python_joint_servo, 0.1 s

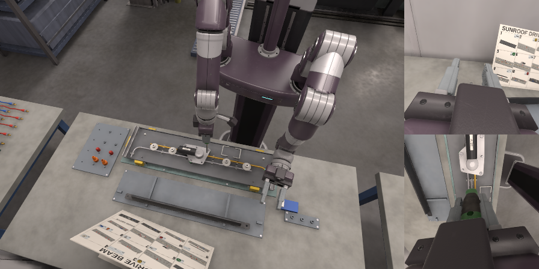R joints -19 13 30 107 -1 30 89, 377 -83 259, -1 -1 -100, -94 -34 1, 31. L joints 3 37 66 89 0 -97 0, 506 214 219, 100 6 -7, 6 -100 0, 45. Torso joints 886. Base. Camera 768 104 1015, -44 -24 -87, -43 90 -2
right.servo_j([-0.326, 0.226, 0.515, 1.875, -0.014, 0.531, 1.557])
right.gripper.move(0.031)
left.servo_j([0.056, 0.645, 1.152, 1.545, 0.001, -1.700, -0.001])
left.gripper.move(0.045)
torso.move(0.886)
base.move(0.000, 0.000, 0.000)

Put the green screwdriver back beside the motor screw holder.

right.servo_j([-0.324, 0.260, 0.500, 1.831, -0.018, 0.554, 1.166])
right.gripper.move(0.000)
left.servo_j([0.056, 0.646, 1.152, 1.545, 0.001, -1.700, -0.001])
